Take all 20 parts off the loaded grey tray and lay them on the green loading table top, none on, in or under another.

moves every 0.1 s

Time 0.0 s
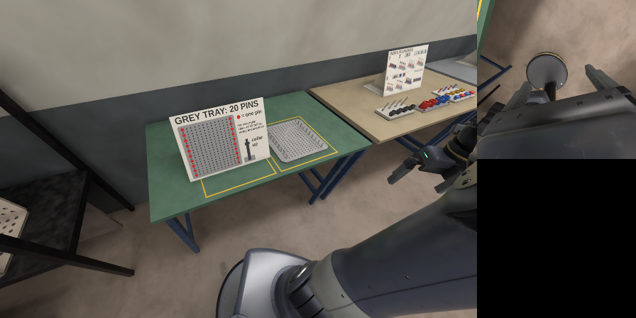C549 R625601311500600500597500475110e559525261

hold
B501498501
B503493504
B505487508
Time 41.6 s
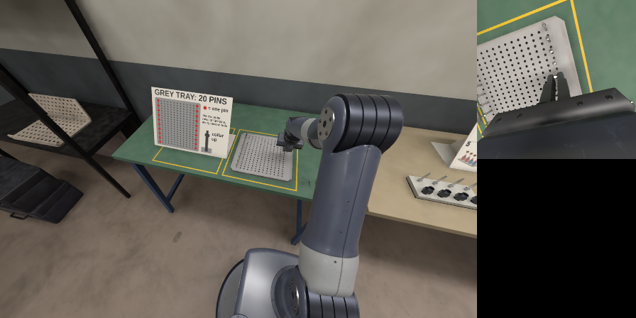C549 R559650392509593536597500476008e549542305

hold
hold
R507497493496500501500
R515494485491500502500
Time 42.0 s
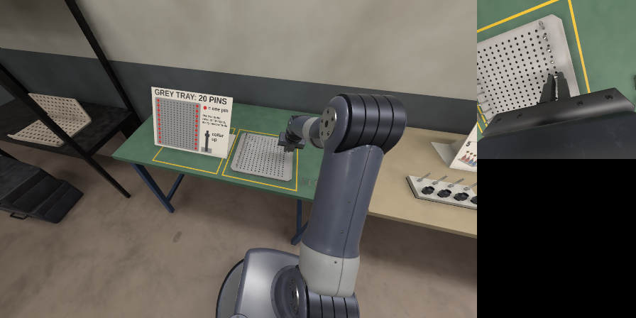C549 R561649390508595532597500476008e549542305

R522494478487500503500
R527496472484500504500
R532500468482500504500
R533504466482500504500
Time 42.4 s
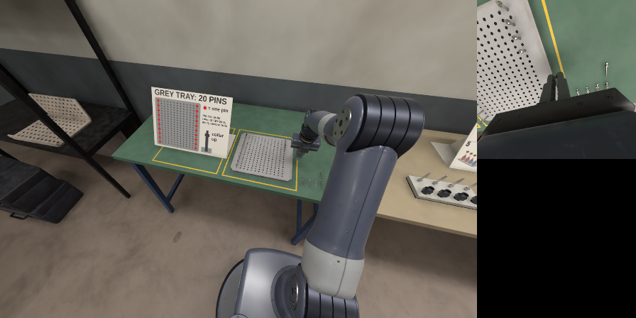C549 R574648378502600508597500476008e556542304

R534507465481500505500
R535508465481500505500
R531512470482500504500
R525514476482500503500
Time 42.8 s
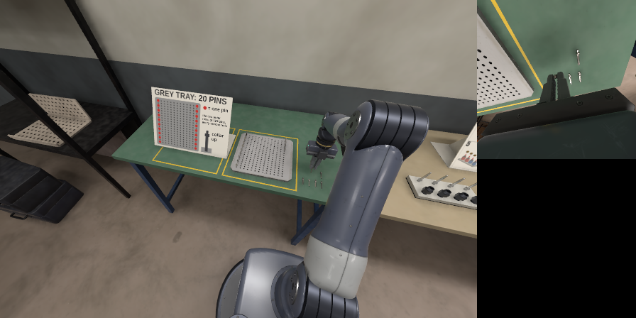C549 R587653364494598480597501476008e565548308

R519515485485500503500
R512515494489500502500
R507514502494500501500
R503513507
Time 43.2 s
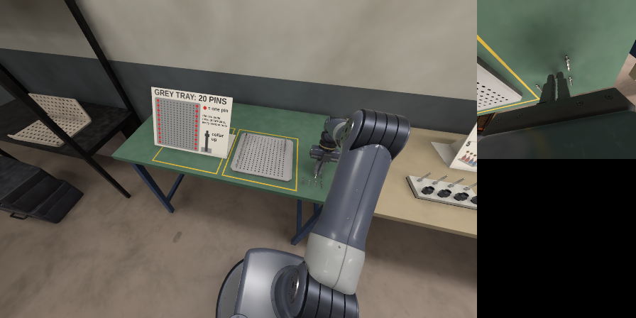C549 R592659363491594467597500476008e570557316

R502512508
R501512507
R500507504
hold
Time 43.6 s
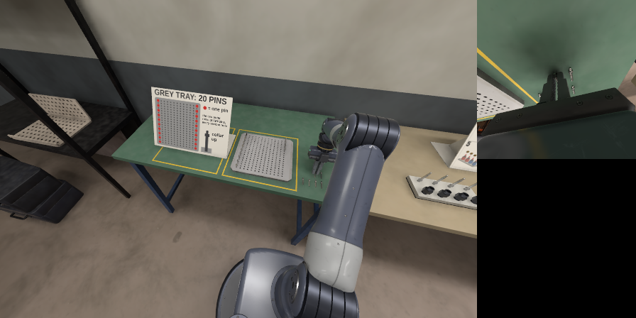C549 R593663365492594466597500476007e571562319

R500499499
hold
R500499499500500500509
hold
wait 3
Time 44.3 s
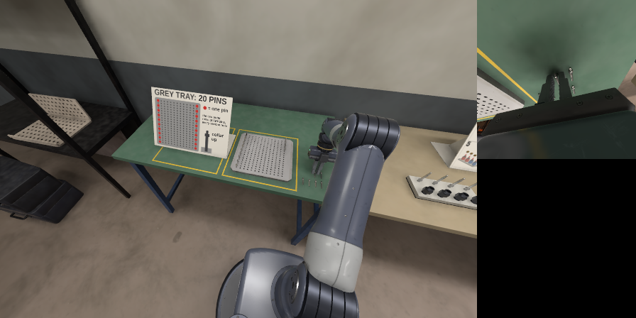C549 R593663365492594466597500476016e571562319

hold
R500498499501500500500
R499492501504500499500
R497484504509500498500
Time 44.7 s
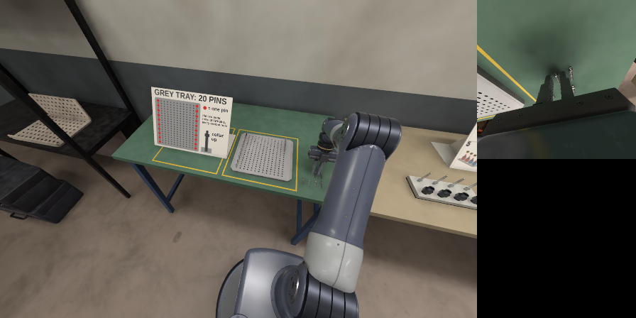C549 R592662366492595469597500476016e571560318

R488477511513500497500
R479473519515500496500
R472478527515500496500
R467484534516500497500
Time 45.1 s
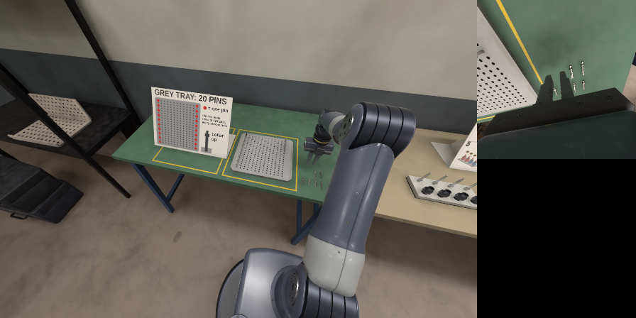C549 R584652374498599490597500476016e563550311

R465490535516500497500
R464492534516500496500
R466496533516500496500
R471500531515500497500
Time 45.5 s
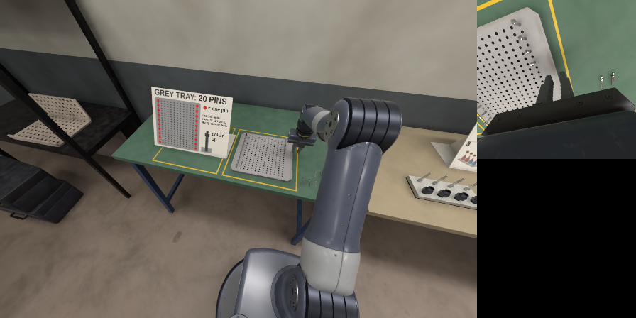C549 R569649390504599513597500476016e554547310

R477504525516500497500
R485506516515500497500
R492504508512499497500
R497502503507499498500
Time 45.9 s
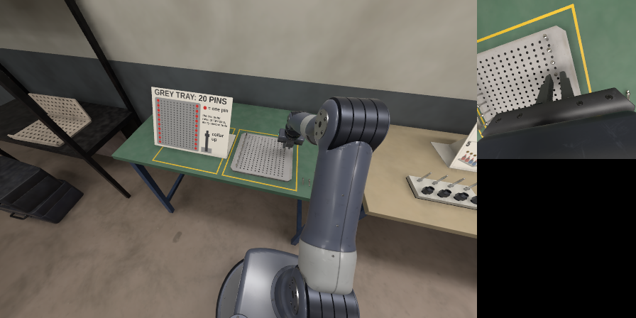C549 R561651398508594534597500476016e550546310

R499500500503500500500
hold
hold
hold
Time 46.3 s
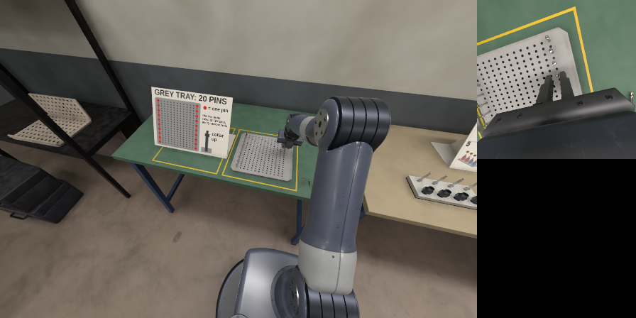C549 R561651399508593536597500476016e550546310

R501508499
R501515500500501500500
R500514500
R500510500
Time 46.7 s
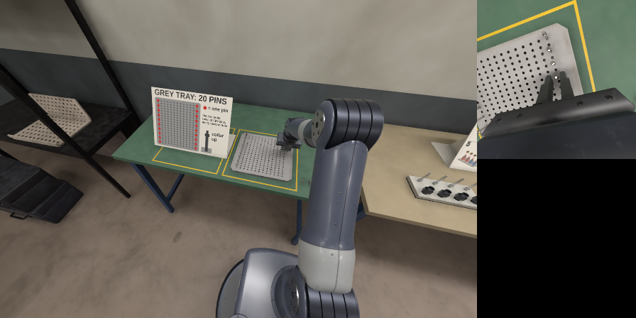C549 R561657399509593536597500476016e550548312

hold
hold
R500499499500500500491
hold
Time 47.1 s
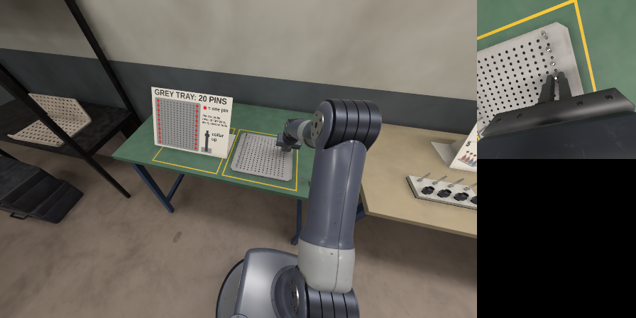C549 R561657399509593536597500476009e550549313

hold
R500499499501500500497
hold
hold
hold
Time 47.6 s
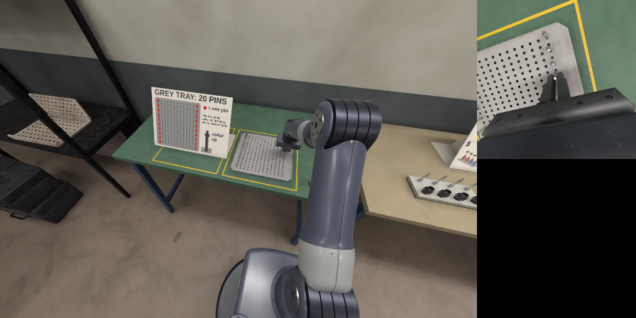C549 R561657399509593536597500476008e550549313

R500495498
R500489498
R500483499
R500481499
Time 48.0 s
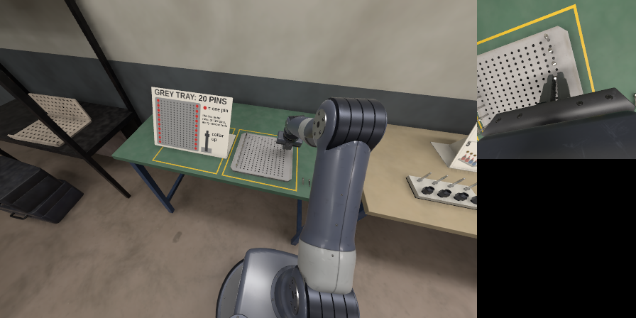C549 R561652399509593536597500476008e550547311

R501487499
R501494499
hold
hold
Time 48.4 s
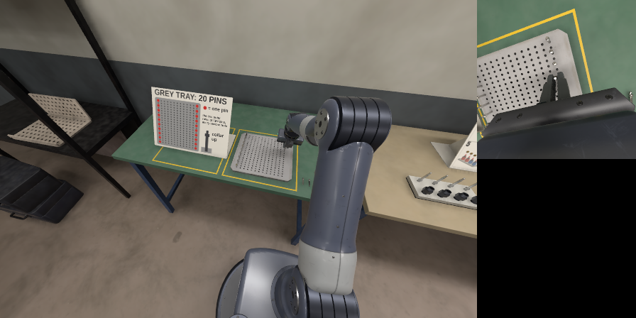C549 R561650399509593536597500476008e550546309

R509497494495500501500
R519493488491500502500
R527493482487500503500
R533495477483500504500
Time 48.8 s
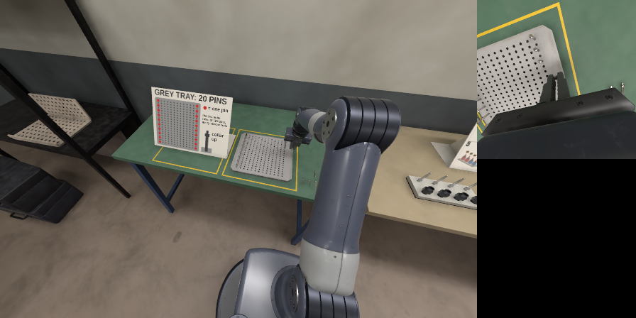C549 R570648393506598521597500476008e553546309

R540499473481500505500
R543502471482500504500
R545506470482500504500
R543509472482500504500
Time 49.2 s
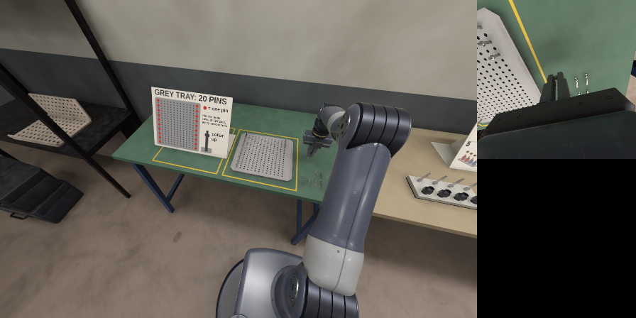C549 R589650381498600494597500476008e564551312

R539513475482500505500
R532514480482500504500
R522515487485500503500
R514515494489500502500
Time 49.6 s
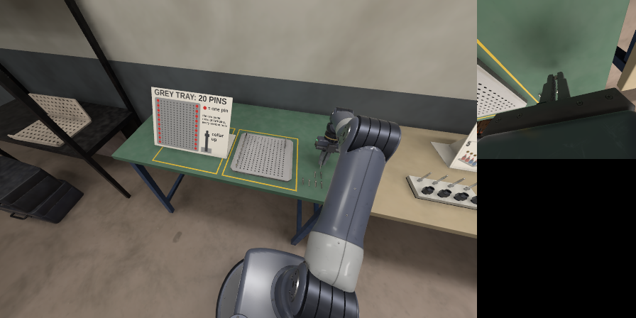C549 R601656373492595470597500476008e574564319

R508514502494500501500
R503512508
R501512509
R500511507
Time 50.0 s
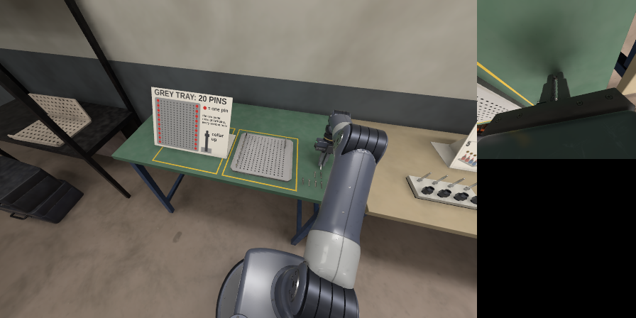C549 R603662377491594466597500476008e576574324

R500507503
hold
hold
R500500499500500500509
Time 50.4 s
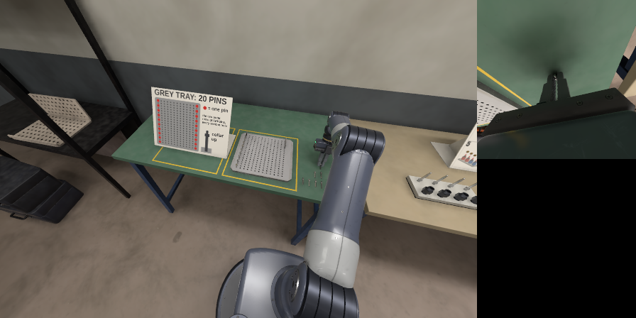C549 R603663377492594466597500476007e577575325

hold
hold
hold
R499498500501500500500
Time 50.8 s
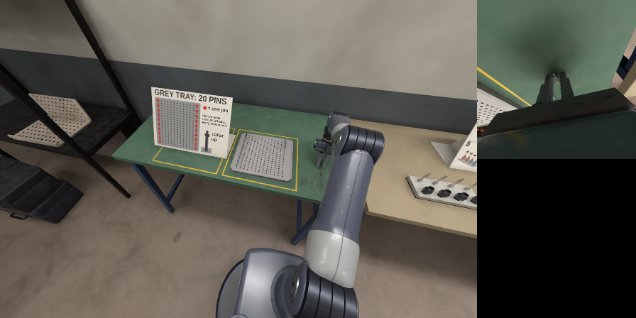C549 R603663377492594466597500476016e577576325

R498491500505500499500
R495483502509500498500
R485476510512500497500
R473474518515500496500
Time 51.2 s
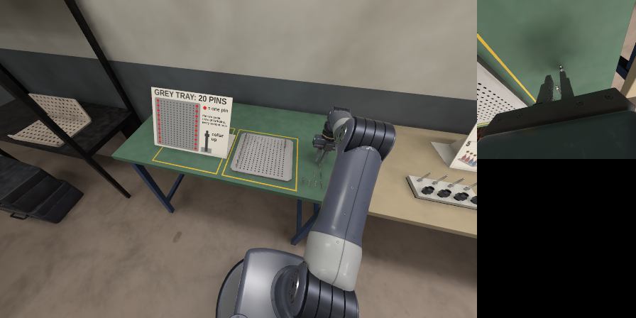C549 R598656381495598481597500476016e573566321

R463479524516500496500
R458485528515500496500
R456490530515500496500
R455493530516500497500
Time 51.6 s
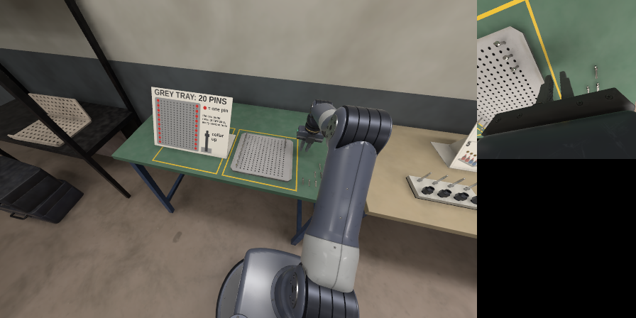C549 R579650394502600504597499476016e562556317

R458497528516500497500
R461500527516500496500
R470504520516500496500
R479505512515500497500
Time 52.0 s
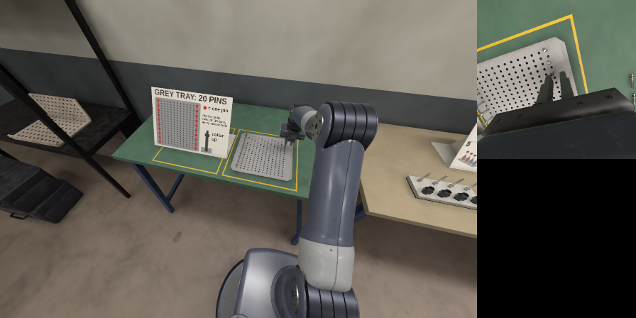C549 R564651404507596527597499475016e552552316

R490504505511500498500
R497503501507499499500
hold
R501499499501500500500
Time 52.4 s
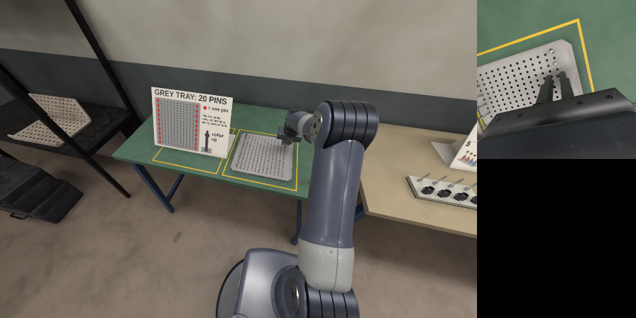C549 R562652405509593536597500476016e550550314

hold
hold
R501506498
R502512498
R502512498
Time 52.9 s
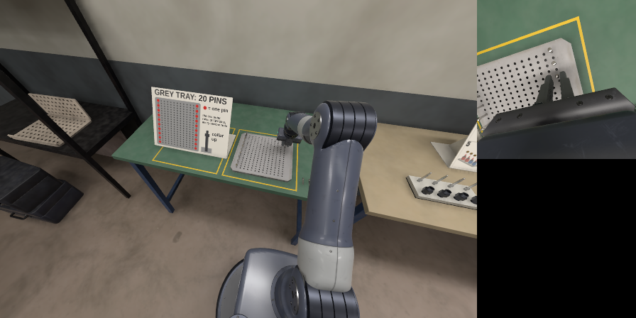C549 R563655405509593536597500476016e551551315

R501508498
hold
hold
R500499499501500500491
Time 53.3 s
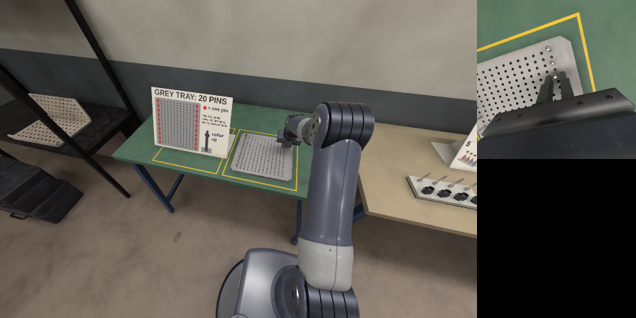C549 R563657405509593536597500476016e551552316

hold
R500499499500500500500
R500499499500500500497
hold
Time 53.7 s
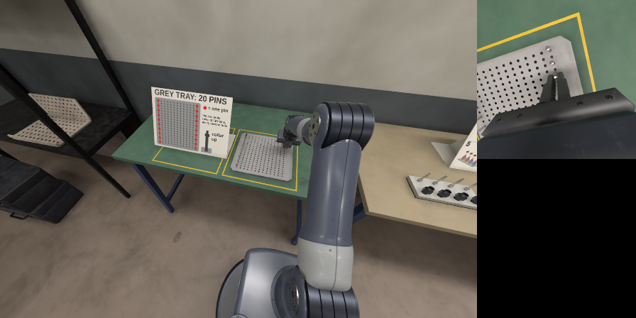C549 R563657405509593536597500476008e551552316

hold
R501498499
R501494499
R501488499
R501483499
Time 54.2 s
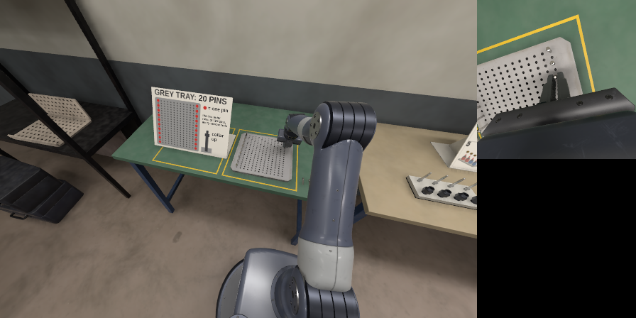C549 R563655405509593536597500476008e551551315

R501480499
R501486499
hold
R501499499
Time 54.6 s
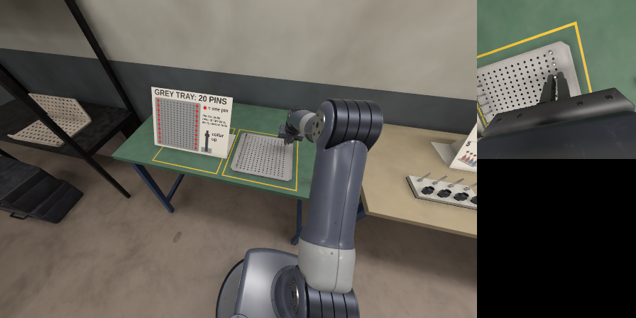C549 R563650405509593536597500476008e551549313

hold
R501498498499500500500
R506496492496500501500
R513494486491500502500
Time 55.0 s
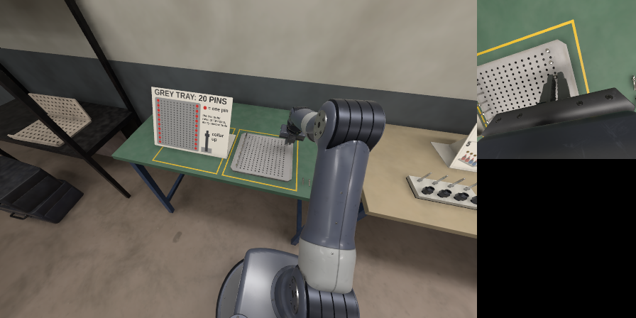C549 R565649403508594532597500476008e551549313

R522494479487500503500
R528497472484500504500
R533500468482500505500
R536503466481500505500
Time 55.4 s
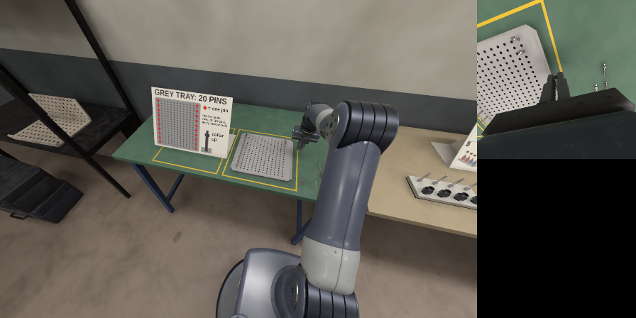C549 R578648391502600507597500476008e558550313

R535508466482500504500
R533511466482500504500
R528514470481501504500
R524515476482501504500
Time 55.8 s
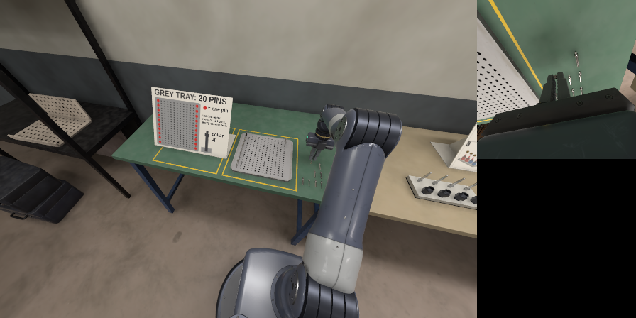C549 R591653377495598480597500475008e567557317

R517516485485500503500
R510515494489500502500
R506513503494500501500
R504511509
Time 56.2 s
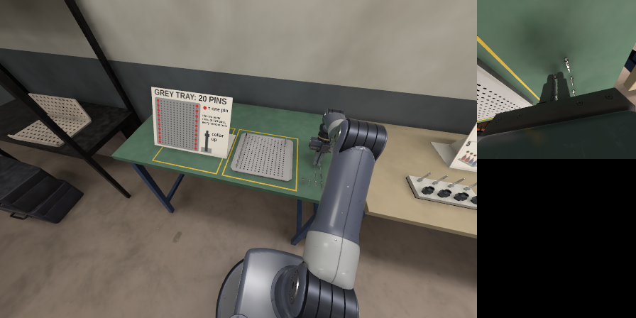C549 R595660376492594466597500475008e572569323

R502511509
R501511507
hold
R500501501
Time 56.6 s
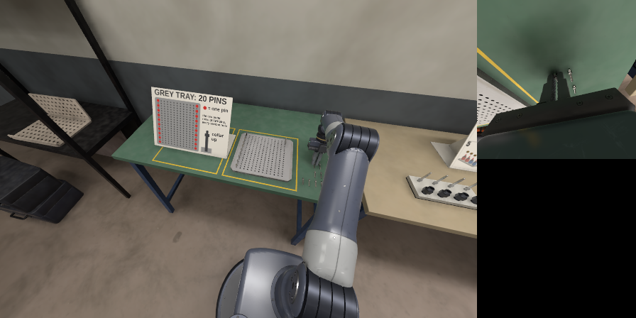C549 R596663379492594466597500476007e573574326

hold
hold
R500500499500500500509
hold
hold
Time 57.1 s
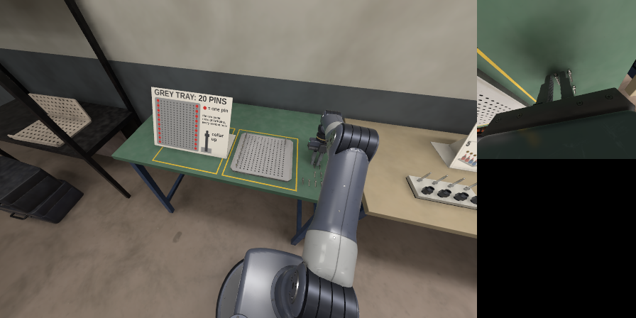C549 R596663379492594466597500475016e573575326

hold
R500499499501500500500
R499493500505500499500
R497486502509500498500
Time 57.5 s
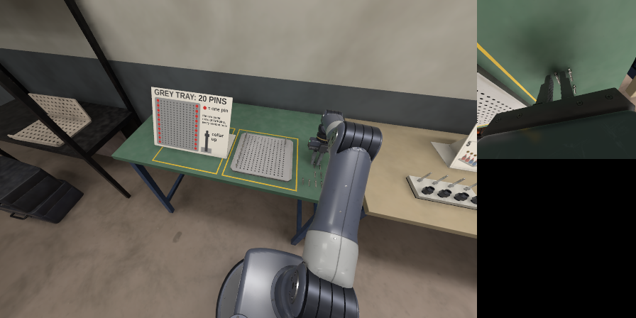C549 R596661379493595471597500476016e573572325

R491480508513500497500
R485478515516500496500
R479479521517500496500
R475483525516500496500
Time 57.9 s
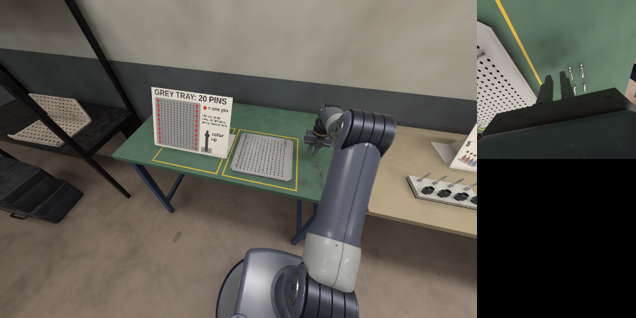C549 R588653387499600494597500475016e567559318

R473487528516500496500
R471490528517500496500
R470493528517500496500
R470495529517499496500
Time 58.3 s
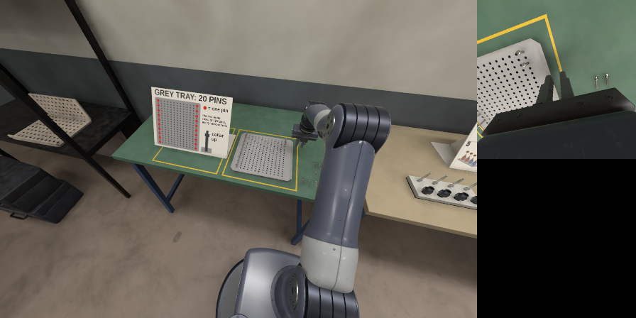C549 R576649400505598519597499476016e558553316

R472497528517499496500
R476499524517500496500
R483502518517500496500
R488504513517500497500
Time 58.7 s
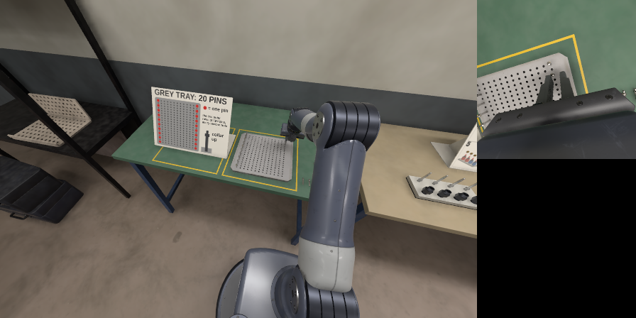C549 R566650410511590543597499476016e552551315

R494503507512500498500
R498501502507500499500
hold
R500500499501500500500
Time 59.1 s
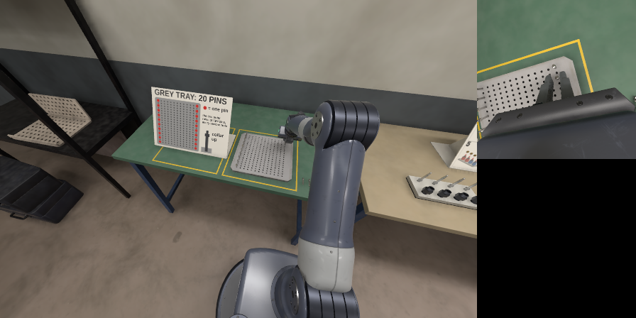C549 R565651412512585551597500476016e551550314

hold
hold
R499507499
R498515499
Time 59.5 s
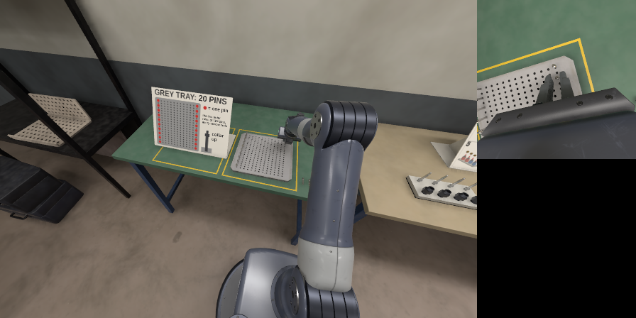C549 R565653412512585551597500476016e551551315

R498516498
R499511498
hold
R500501498
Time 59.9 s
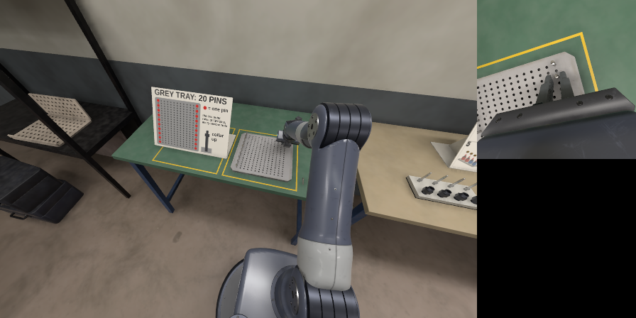C549 R564657412512585551597500476016e551553317

R500499498500499499491
hold
hold
hold
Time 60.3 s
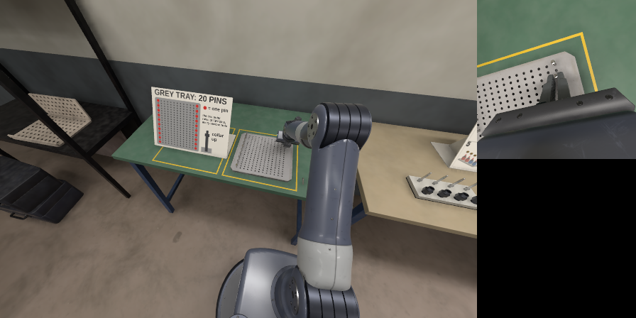C549 R564657412513585551597499477008e550553317

R501499499500501501497
hold
R500499499501500500500
R500494499
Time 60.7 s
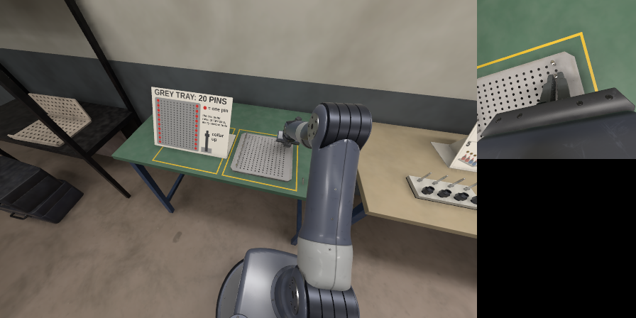C549 R564657412513585551597500476008e551553317

R501488499
R501482499
R501480499
R501487499
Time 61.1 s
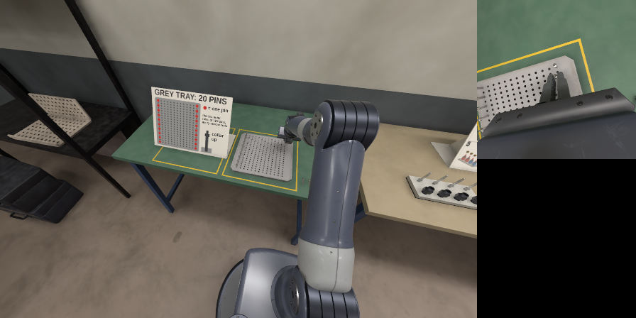C549 R564650412513585552597500476008e550550314

R501495499
R500499499
hold
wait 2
R508496494495500501500
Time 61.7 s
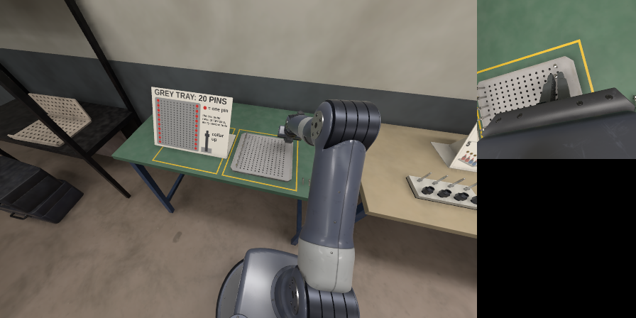C549 R565650411512585550597500476008e550550314

R517493488491500502500
R527493482487500503500
R535496477483500504500
R542500473482500505500
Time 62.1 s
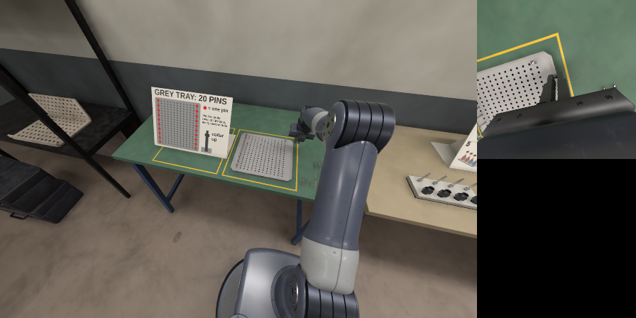C549 R578648403508595531597500476008e556550313

R545503471482500505500
R545507471482500504500
R544511471481500504500
R538513476482500504500
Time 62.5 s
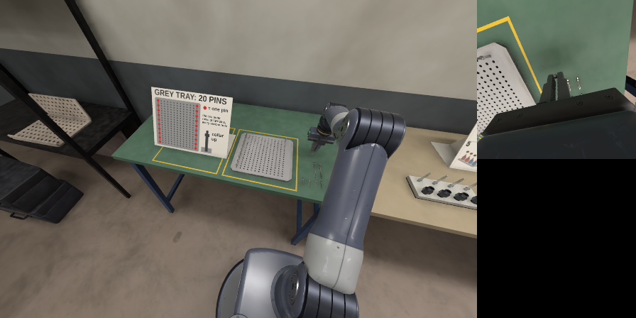C549 R597652391500600503597500476008e568557316

R532514481482501504500
R523515488485501503500
R514515495489500502500
R507513503494500501500
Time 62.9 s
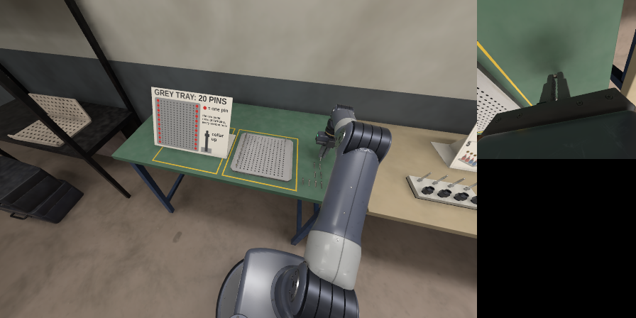C549 R606658387496599483597500476008e576571323

R503512509
R501512509
R501512507
R501507504
